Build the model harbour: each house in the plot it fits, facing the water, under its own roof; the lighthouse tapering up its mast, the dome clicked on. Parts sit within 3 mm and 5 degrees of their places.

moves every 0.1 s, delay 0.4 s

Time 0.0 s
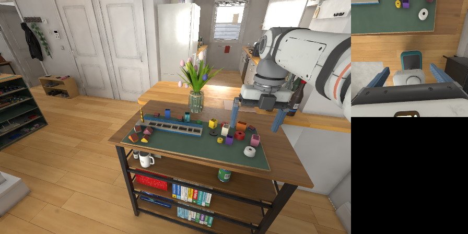C530 R564564342501600499598499480110e548517251 E512531

hold
B501500504
B504500514
B508500530
R499500501 B512500547
B516501565
R499500500 B519501580
R499501501 B521502592
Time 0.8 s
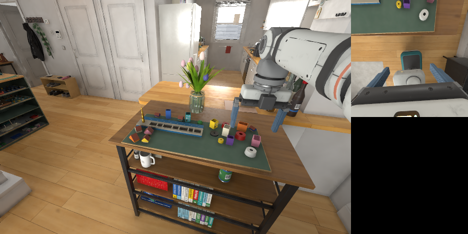C530 R564564342501600499598499480110e548517252 E512531

B523502601
R499500500 B524503606
B524504608
R499500500500499500500 B523505606
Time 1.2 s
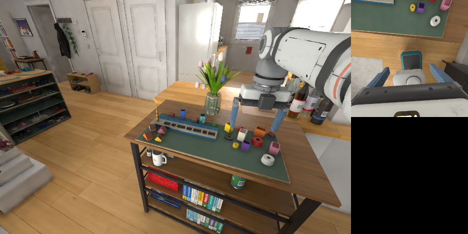C530 R564564342501600499598499480110e548517250 E512531

R500500500 B520505597
R501499500500500500500 B517507582
B513507565
R501500499 B508508546
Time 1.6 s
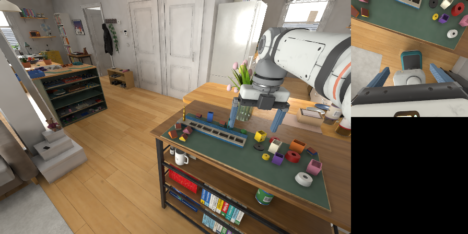C530 R563564342501600499598499480110e548517250 E512531

B504509526
B504511507
R501500500 B510511492
B521510474
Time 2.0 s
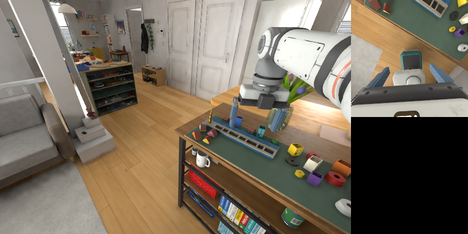C530 R564564342501600499598499480110e548517251 E512531

R501501502500501500500 B531509451
R502501502 B539507428
R502500500 B544505410
B548502397
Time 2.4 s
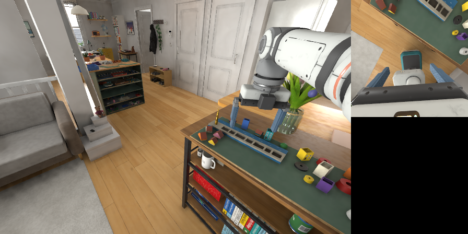C530 R564564342501600500598499480110e548517252 E512531

B549501390
R501500500 B548499390
B543498397
B537496409
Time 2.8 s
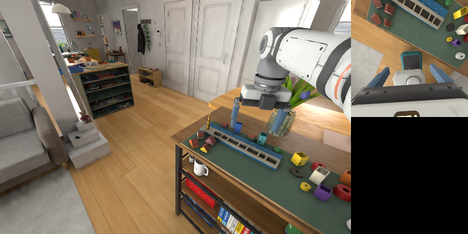C530 R564564342501600500598499480110e548517249 E512531

R500500499 B528494427
B517493448
R499499498
R498499498
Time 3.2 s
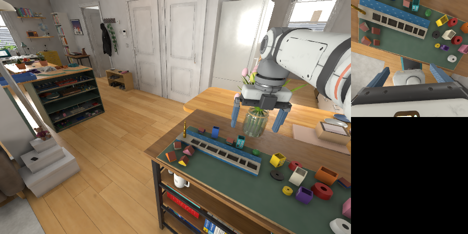C530 R565564342501600499598499480110e548517249 E512531

hold
hold
hold
hold
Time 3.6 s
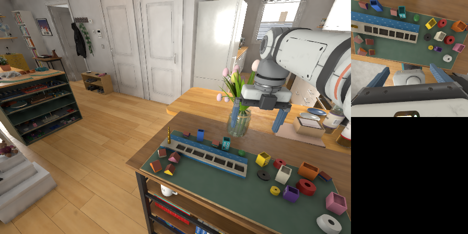C530 R564564342501600499598499480110e548517251 E512531

R499500500
hold
hold
hold
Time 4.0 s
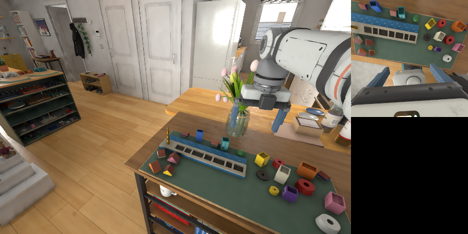C530 R564564342501600499598499480110e548517251 E512531

B500500500 E499500
E485506
E458517
E428529
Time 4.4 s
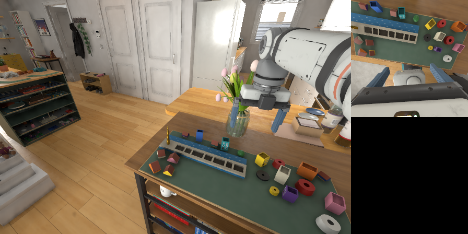C530 R564564342501600500598499480110e548517251 E512531

E408537
E410536
E434526
hold
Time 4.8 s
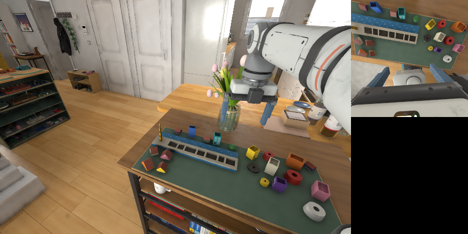C532 R553563347501600500599499489110e546516256 E507533

hold
hold
hold
hold
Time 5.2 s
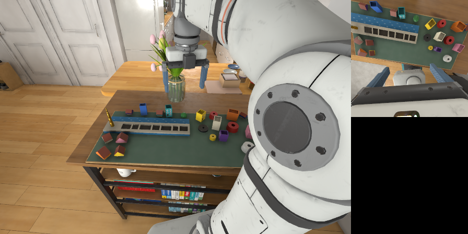C540 R509560358501600500597499523110e533513270 E487541

hold
R506501501500501500460
R514504503500503500460
R526515506500506500460
R534527508500508500460
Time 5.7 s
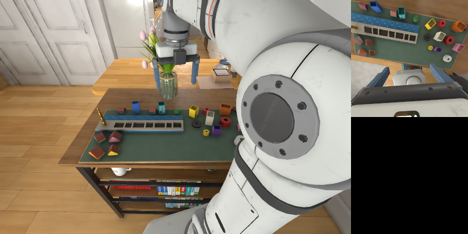C541 R505560358501600500597499526110e532512271 E485542

R538534508500508500462
R539537508500508500500
R538538508500508500500
R537539508500508499500
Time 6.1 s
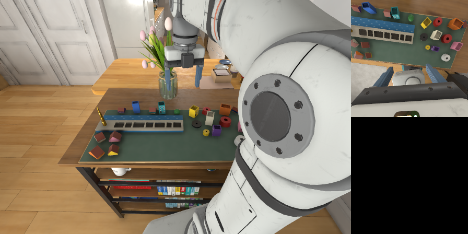C541 R511562360501600500598499522088e532512270 E485542

R537540508501508499500
R536541508501507499500
R535541507500507499500
R534542507500507499500
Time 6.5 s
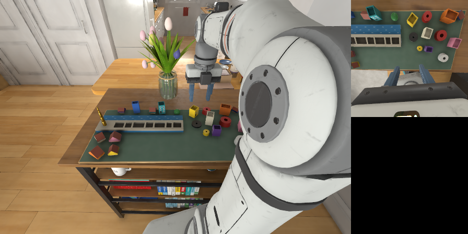C541 R529580364500600499600500509050e532512271 E485542

R531540507500507500500
R527537506500506500500
R518529504500504499500
R510519502
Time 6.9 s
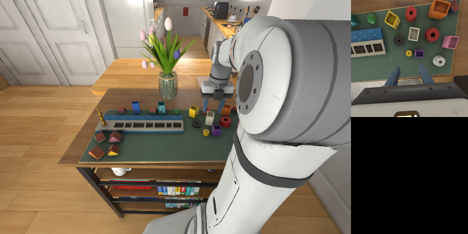C541 R542595366500600499600500499050e532513278 E485542

R503508500
R501502500501500500500
hold
hold
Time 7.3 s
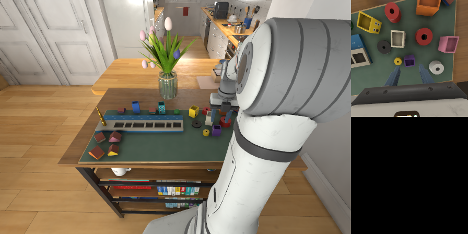C541 R553611369500600499600500491050e535514286 E485542

R498509500
R497519500
R498526500
R500527500500499500500
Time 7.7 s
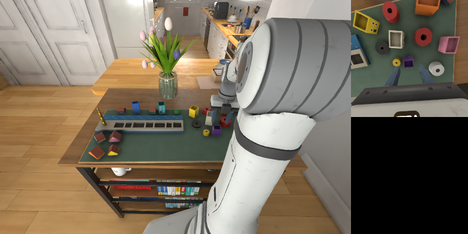C541 R554613369500600500600500491050e535514287 E485542

R500522500
R500513500
hold
R500501500
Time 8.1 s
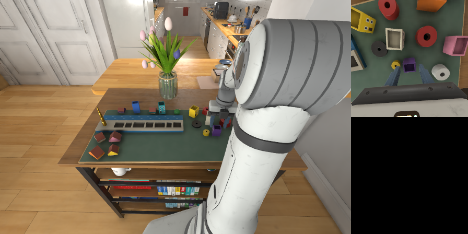C541 R553621369500600500600500491050e536514290 E485542

R500500500
hold
R500500500500500500477
hold
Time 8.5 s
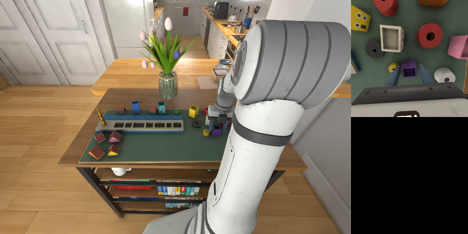C541 R553626369500600500600500492050e537515294 E485542

R500501500
hold
hold
hold
hold
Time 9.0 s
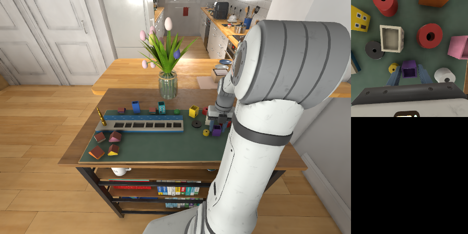C541 R553626369500600500600500492041e537515294 E485542

R500492500500500500490
R499483500500501500500
R491480501500504500500
R481482501500507500500
R467486504500512500500
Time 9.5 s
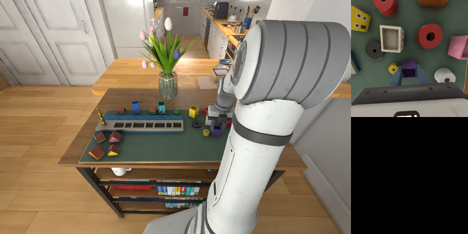C541 R553626369500600500600500492035e537515294 E485542

R457490505500517500500
R452493505500519500500
R451494505500519501500
R451495505500519501500
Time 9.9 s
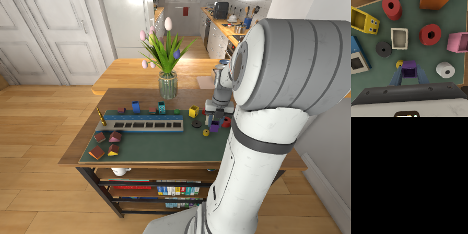C541 R547618369501600500599499484035e535514290 E485542

R450497505500520501500
R450498505500520501500
R451498505500519501500
R451499505500519501500
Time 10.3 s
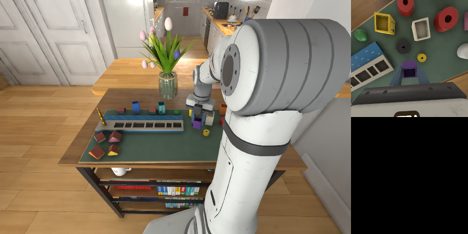C541 R527615371501600500591499458035e531514289 E485542

R451499506500519501500
R451500505500519500500
R451500505500520500500
R450501505501520501500
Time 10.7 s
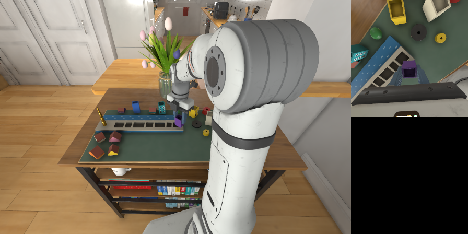C541 R507614373501600500575499434035e527515292 E485542

R450501506501519501500
R451501505500519501500
R451502505500519501500
R452504505500519500500
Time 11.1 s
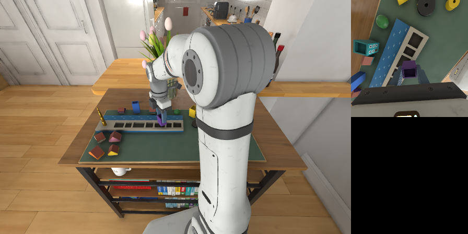C541 R486614375502600500552499415035e520517298 E485542

R452505505500519500500
R457506505500517501500
R464507504500514501500
R477508502500509501500
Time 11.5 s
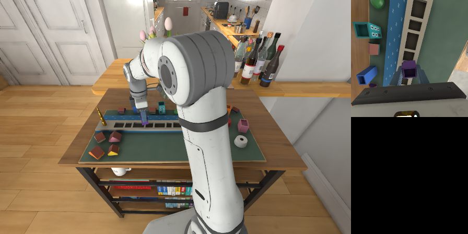C541 R465615377502600500527500404035e511520304 E485542

R488509501500505500500
R496505500
hold
hold
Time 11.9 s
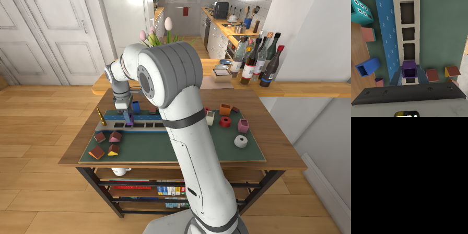C541 R447618379502600500504500400035e501526310 E485542

hold
R500500500
R500502499
R500504499501500500500
R500506499
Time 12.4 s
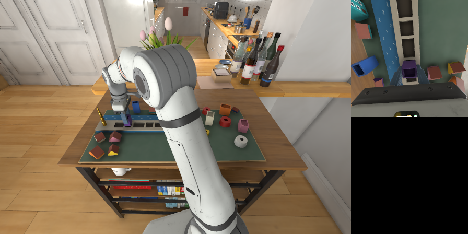C541 R446620379502600500501500400035e499527312 E485542

R500506499
R500506500
R500505500
R500503500
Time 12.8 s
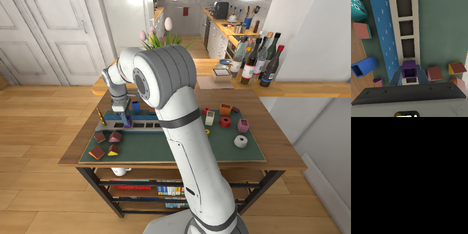C541 R446621379501600501501501400035e499527312 E485542

hold
hold
R500502500500500500514
R500502500500500500512
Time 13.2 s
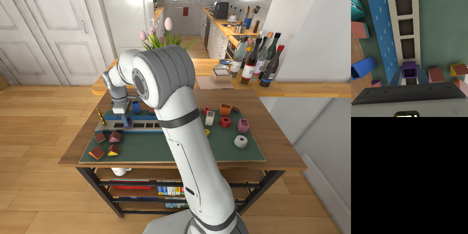C541 R445623379501600501501501400035e498528312 E485542

hold
hold
R501497499
R500489499
R501480500
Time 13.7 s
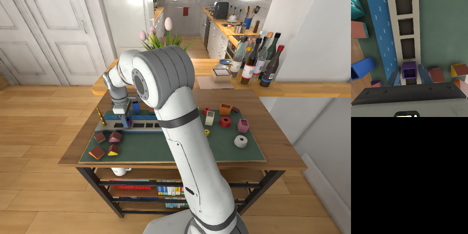C541 R446624379501600501501501400049e498528312 E485542

R502472502
R508470506500499499503
R521475516500497496500
R534483526500495494500
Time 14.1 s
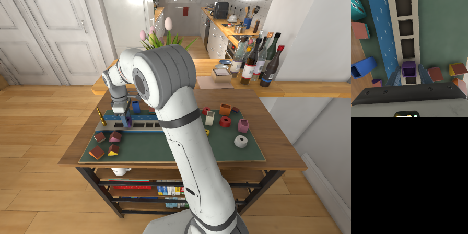C541 R446621379501600501501501400047e499527312 E485542

R542491533500494492500
R545494535500493491500
R546497535501493491500
R546501535501494492500
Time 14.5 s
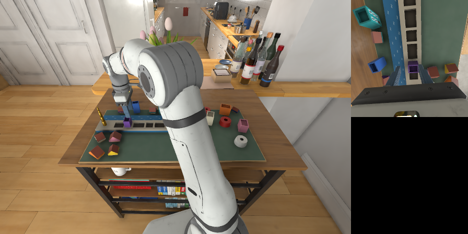C541 R452610384505600501504501400050e502526311 E485542

R543505534501494492500
R538509530501494493500
R525511520501496495500
R514510510
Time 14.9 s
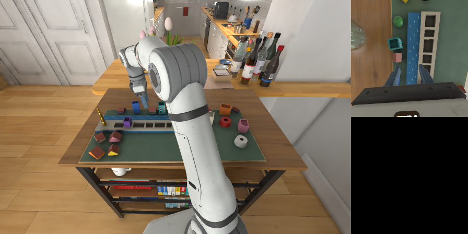C541 R468607397515599502513500401050e505528317 E485542

R505506504501499499500
hold
hold
hold
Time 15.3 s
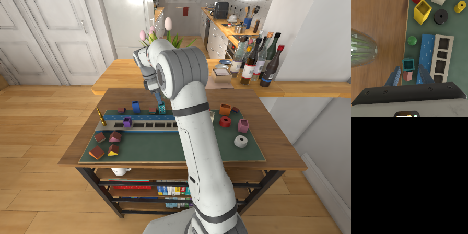C541 R484611409524597504520499402050e507532324 E485542

hold
R500506499
R499514499
R499520500
R500520500
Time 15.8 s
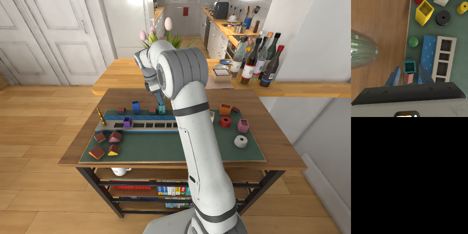C541 R485612410525597505521500402050e507532325 E485542

R500515500501500500500
R500508500501500500478
R500504500
hold
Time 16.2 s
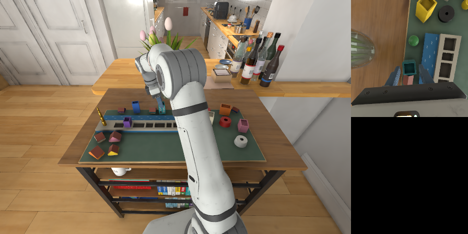C541 R485619410525597505521500402050e507533326 E485542

hold
hold
hold
hold
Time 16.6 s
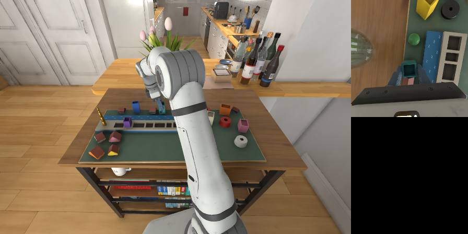C541 R485622410525597506521500402036e506534327 E485542

R500490500500500500490
R500480499
R499474498500496500500
R499474497500489500500
R497480493500477500500
R495487489500465500500
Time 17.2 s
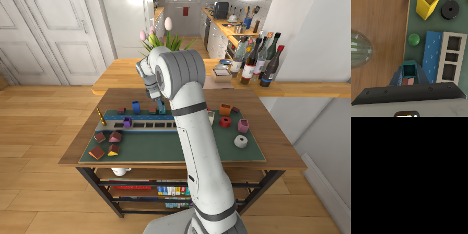C541 R485622410525597506521500402035e506533327 E485542

R494493487500459499500
R494495487500457499500
R493497486499456500500
R493498485499456500500
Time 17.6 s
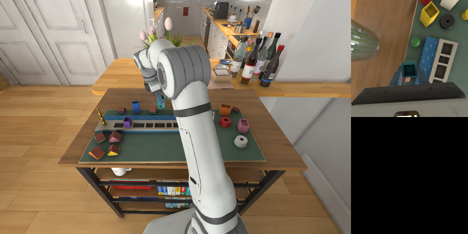C541 R484611408523597510538500407035e508529321 E485542

R493499485500456500500
R493499485500455500500
R492500484500455500500
R492501484499456500500
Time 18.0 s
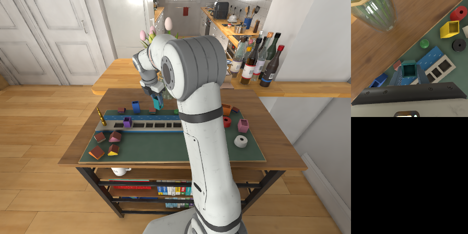C541 R481609403514597521585499448035e512523311 E485542

R493501484499456500500
R493502483500455500500
R493502482500455500500
R493503482500456500500
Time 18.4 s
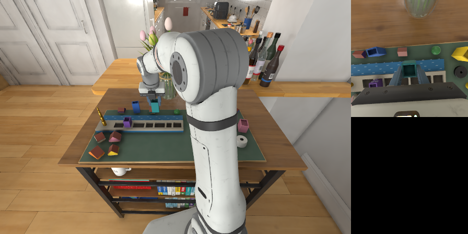C541 R478609396498597525599499511035e516519303 E485542

R493505483500456500500
R494507483500457500500
R495508484500462500500
R496508487500469500500
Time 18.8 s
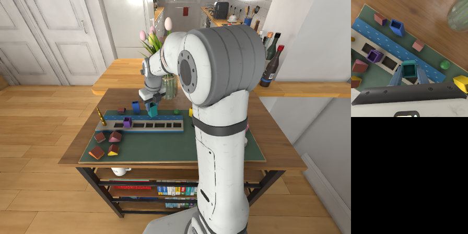C541 R475610389484597518572499569035e519518300 E485542

R497509492500480500500
R499509496499489500500
R500506498
R500502499500499500500
